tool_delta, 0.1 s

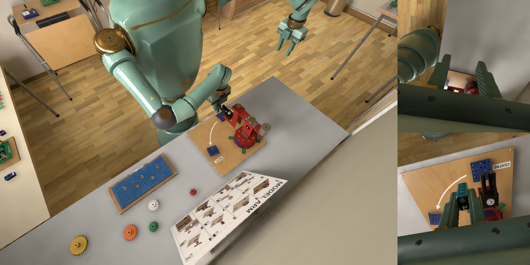R 81 766 581, 0 100 0, 80 0 61, 16. L 386 590 768, 0 100 0, 64 0 -77, 42. Base. Camera 913, -1 87 49, 100 1 0

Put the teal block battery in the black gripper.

R500501500500500500484 L500500500 B500500500
